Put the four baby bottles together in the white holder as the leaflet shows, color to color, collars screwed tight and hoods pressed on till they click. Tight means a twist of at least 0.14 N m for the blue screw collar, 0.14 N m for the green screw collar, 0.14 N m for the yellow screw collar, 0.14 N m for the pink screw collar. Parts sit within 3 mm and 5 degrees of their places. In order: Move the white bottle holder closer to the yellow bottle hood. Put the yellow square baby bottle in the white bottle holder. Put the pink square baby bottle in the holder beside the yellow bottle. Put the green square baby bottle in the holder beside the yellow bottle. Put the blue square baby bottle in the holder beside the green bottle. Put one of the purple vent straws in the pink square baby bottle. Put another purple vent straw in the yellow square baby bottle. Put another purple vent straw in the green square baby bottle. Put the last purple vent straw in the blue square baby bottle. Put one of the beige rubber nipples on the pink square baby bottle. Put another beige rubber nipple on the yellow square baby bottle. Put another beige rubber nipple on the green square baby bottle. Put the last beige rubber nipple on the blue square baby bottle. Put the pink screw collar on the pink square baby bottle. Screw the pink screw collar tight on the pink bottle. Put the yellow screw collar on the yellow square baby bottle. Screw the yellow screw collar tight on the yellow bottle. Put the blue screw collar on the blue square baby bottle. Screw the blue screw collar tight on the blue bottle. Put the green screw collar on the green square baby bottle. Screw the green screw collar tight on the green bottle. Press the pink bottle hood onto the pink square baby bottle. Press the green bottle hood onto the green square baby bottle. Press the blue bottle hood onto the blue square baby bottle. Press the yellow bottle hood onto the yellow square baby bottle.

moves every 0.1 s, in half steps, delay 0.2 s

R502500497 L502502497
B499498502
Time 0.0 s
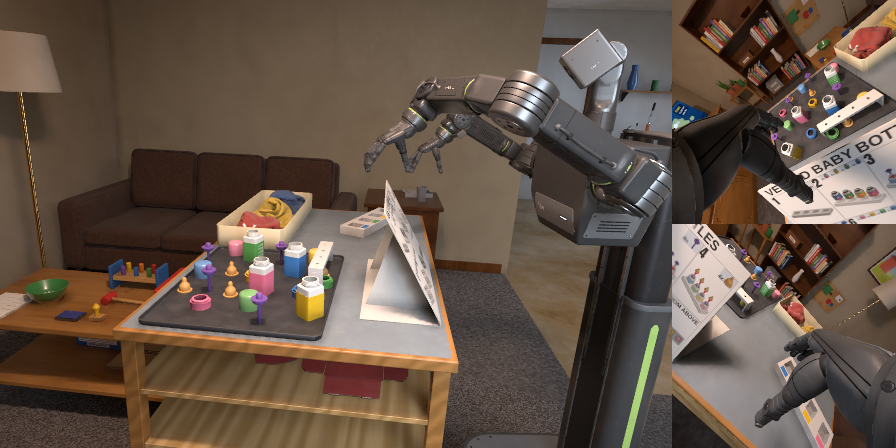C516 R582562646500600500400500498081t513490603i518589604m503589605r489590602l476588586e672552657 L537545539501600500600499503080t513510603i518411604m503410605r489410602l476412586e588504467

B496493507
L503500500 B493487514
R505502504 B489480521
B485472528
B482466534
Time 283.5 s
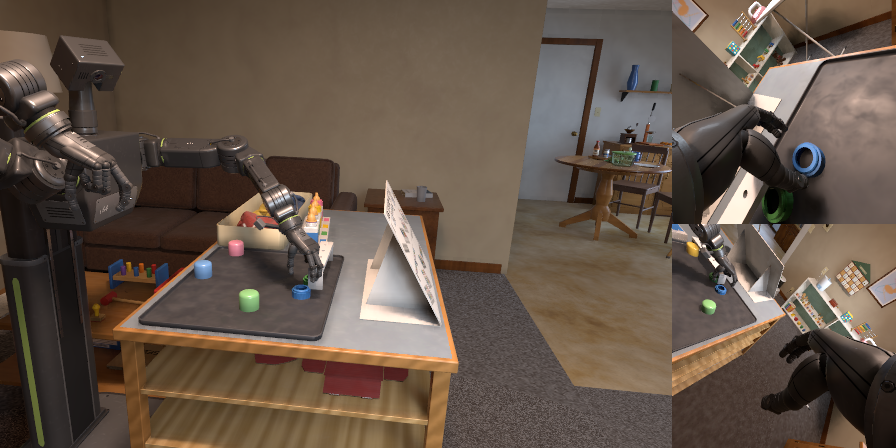C516 R409548436500600499598500518056t513505605i520574605m505574605r491534555l482533550e316513449 L486615534499600500417500556063t513499605i520423606m505423606r492466555l482467550e428550609

L493550500500498500500
L494554501
L497548500
L499536502501500498500t500498500i500501500m500503500
L499522502t500492500i500507500m500508500
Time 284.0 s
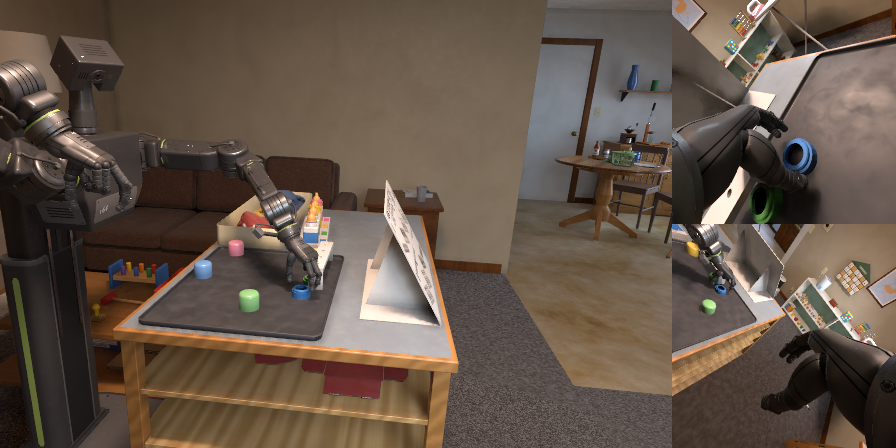C516 R409548436500600499598500518056t513505605i520574605m505574605r491534555l482533550e316513449 L486621534499600500417500555063t513499605i520423606m505423606r492466555l482467550e428554608

Lt500489500i500511500m500512500
L498506503t500489500i500511500m500512500
Lt500490500i500510500m500506500
Lt500502500i500502500m500500499
Lt500492499i499503499m500506498
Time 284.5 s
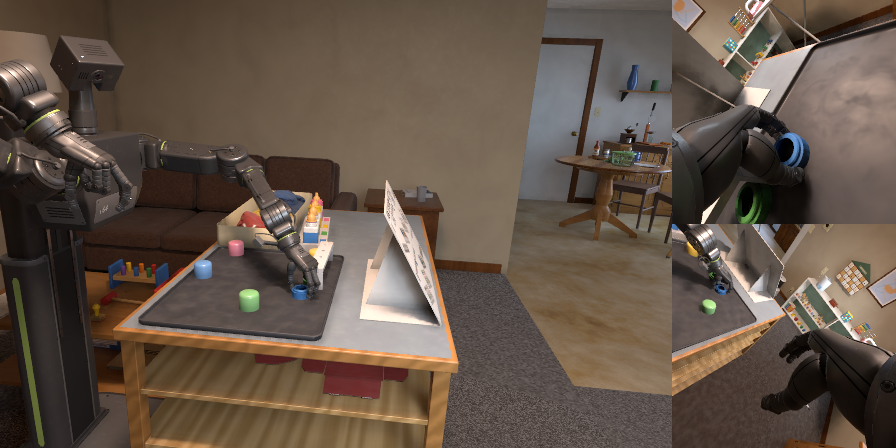C516 R409548436500600499598500518056t513505605i520574605m505574605r491534555l482533550e316513449 L486626534500600500417500555043t513490605i520434606m505434606r492466555l482467550e427557607

Lt501481497i499508498m500511497r500500498l500500498
Lt502473494i499512498m500513497
L499492502r500500497
L498474503t502473494i499513498m499515496l501500498e502476501
L497448508t501478495i498512498m499514496r500500498e501460511
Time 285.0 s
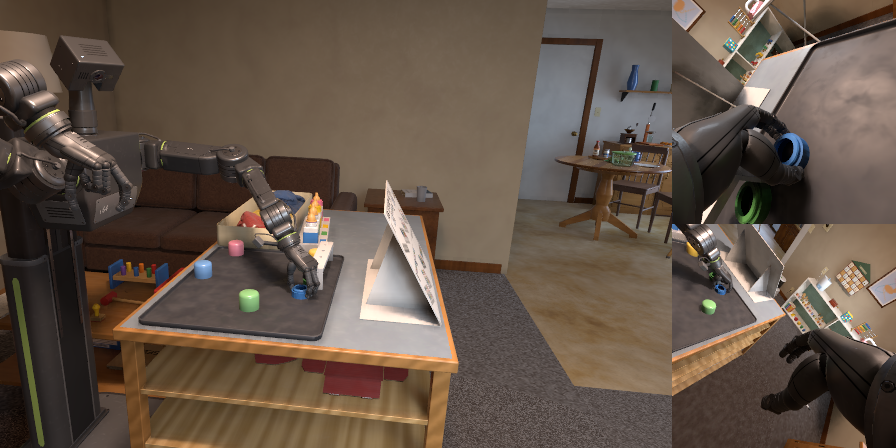C516 R409548436500600499598500518056t513505605i520574605m505574605r491534555l482533550e316513449 L486626534500600500417500555041t513488605i520435605m505434605r492466553l482467548e427557607

L495422519t500482497i499509499m500512498r500500498l501500498e501444528
L498404539500498500500r500500498l500500498e499436547
L500396563500492500500t501479496i499509498m500511497r500500498e496430565
L501402587499482502500t501477495i499511498m500513496r500500498l500500498e490430578
L501414607499472502500t501474494i498512498m500514496r500499498l500499499e485432585
